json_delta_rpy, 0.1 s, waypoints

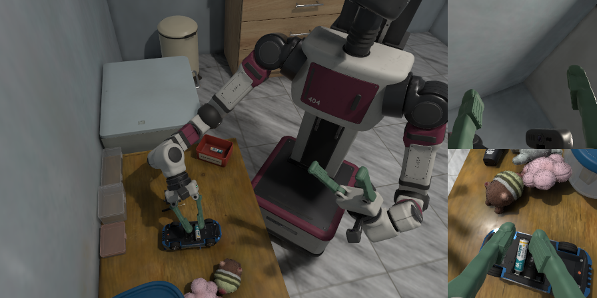R 531 -186 111, 37 64 -68, 67 -69 -28, 19. L 390 86 413, 18 -66 73, 22 75 62, 100. Camera 827 75 909, -56 -33 -76, -53 84 3

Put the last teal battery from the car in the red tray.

{"right": {"position": {"x": 7.6, "y": 3.7, "z": -3.3}, "rotation": {"roll": 0.2, "pitch": -0.4, "yaw": -0.8}}, "left": {"position": {"x": 0.3, "y": -0.3, "z": 0.0}, "rotation": {"roll": 0.0, "pitch": -0.1, "yaw": 0.0}}}
